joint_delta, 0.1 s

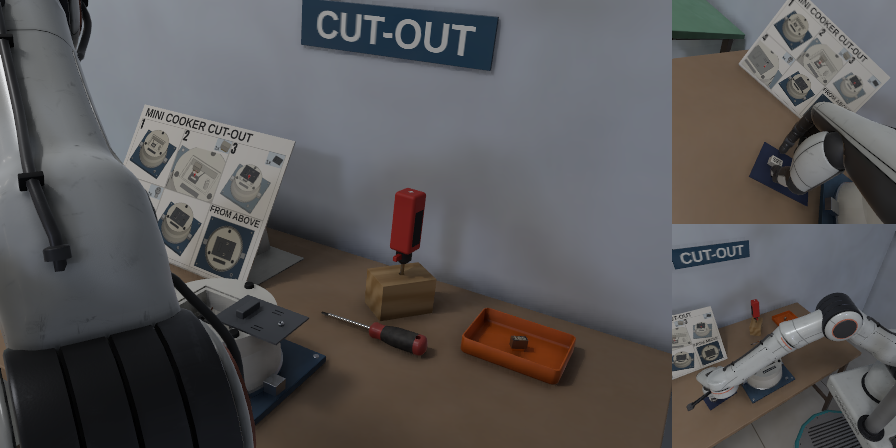R joints -78 50 83 -71 45 91, 313 685 45, 5 2 -100, 93 37 5, 12, tips 21 43 176, 22 90 178, 9 62 105, -14 57 93, -30 55 85. Torso joints 565. Base. Camera -40 -254 590, 64 66 -39, 73 -68 5

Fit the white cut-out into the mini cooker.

R500513498488493520499t500500500i500500500m500500500r500500500l500500500 B500500500
